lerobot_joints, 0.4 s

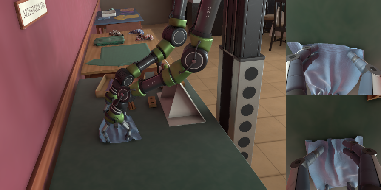R joints -19 6 61 -23 -32 -146, 511 -101 24, -1 0 -100, -100 0 1, 47, tips 0 -33 146, 12 31 147, -12 32 147. L joints -19 7 59 -25 -30 -143, 509 95 17, -1 0 -100, 100 1 -1, 75, tips 0 46 146, 12 -45 147, -12 -46 146. Torso joints 840. Base. Camera 454 1189 743, -7 -90 -42, -99 11 -7
{"right_j1.pos": -18.5, "right_j2.pos": 6.3, "right_j3.pos": 61.2, "right_j4.pos": -22.8, "right_j5.pos": -31.6, "right_j6.pos": -146.0, "right_grip.pos": 38, "right_thumb_x.pos": 0.0, "right_thumb_y.pos": -32.9, "right_thumb_z.pos": 145.6, "right_index_x.pos": 11.5, "right_index_y.pos": 31.5, "right_index_z.pos": 146.6, "right_middle_x.pos": -11.5, "right_middle_y.pos": 31.8, "right_middle_z.pos": 146.7, "left_j1.pos": -19.2, "left_j2.pos": 7.0, "left_j3.pos": 58.9, "left_j4.pos": -24.7, "left_j5.pos": -30.4, "left_j6.pos": -142.8, "left_grip.pos": 59, "left_thumb_x.pos": 0.0, "left_thumb_y.pos": 46.4, "left_thumb_z.pos": 145.6, "left_index_x.pos": 11.5, "left_index_y.pos": -45.4, "left_index_z.pos": 146.5, "left_middle_x.pos": -11.5, "left_middle_y.pos": -45.7, "left_middle_z.pos": 146.4, "t1.pos": 840.3, "forward.pos": 0.0, "left.pos": 0.0, "turn_left.pos": 0.0}

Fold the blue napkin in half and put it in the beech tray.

{"right_j1.pos": -18.4, "right_j2.pos": 6.3, "right_j3.pos": 62.6, "right_j4.pos": -18.6, "right_j5.pos": -36.0, "right_j6.pos": -150.0, "right_grip.pos": 55, "right_thumb_x.pos": 0.0, "right_thumb_y.pos": -43.9, "right_thumb_z.pos": 145.6, "right_index_x.pos": 11.5, "right_index_y.pos": 43.5, "right_index_z.pos": 146.6, "right_middle_x.pos": -11.5, "right_middle_y.pos": 42.8, "right_middle_z.pos": 146.7, "left_j1.pos": -19.2, "left_j2.pos": 7.0, "left_j3.pos": 58.6, "left_j4.pos": -25.0, "left_j5.pos": -29.8, "left_j6.pos": -142.5, "left_grip.pos": 58, "left_thumb_x.pos": 0.0, "left_thumb_y.pos": 46.8, "left_thumb_z.pos": 145.4, "left_index_x.pos": 11.5, "left_index_y.pos": -41.9, "left_index_z.pos": 147.4, "left_middle_x.pos": -11.5, "left_middle_y.pos": -45.8, "left_middle_z.pos": 146.4, "t1.pos": 840.2, "forward.pos": 0.0, "left.pos": 0.1, "turn_left.pos": 0.0}
